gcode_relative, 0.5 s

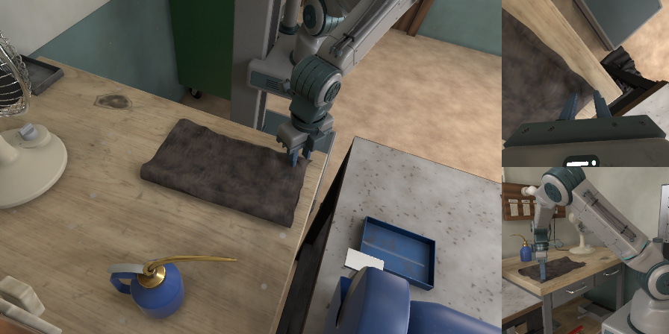R 138 -487 24, 6 8 -100, 58 81 9, 30. Camera 162 -979 590, -16 59 -79, 93 37 8

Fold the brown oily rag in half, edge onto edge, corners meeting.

G91 G1 X-6.1 Y-8.3 Z-6.9 A0.1 B-0.2 C0.1 S0.0
